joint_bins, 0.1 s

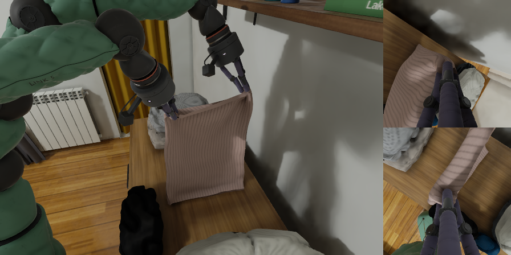R joints -64 73 -8 34 5 73 -47, 344 514 364, -2 48 -88, 94 31 14, 8. L joints 46 13 3 63 3 60 58, 474 691 394, 49 16 -86, 81 29 51, 9. Torso joints 201. Camera 632 164 645, -44 67 -59, 85 53 -3

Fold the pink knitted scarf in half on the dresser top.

128 128 128 128 128 128 128 12 128 128 128 128 128 128 128 21 128
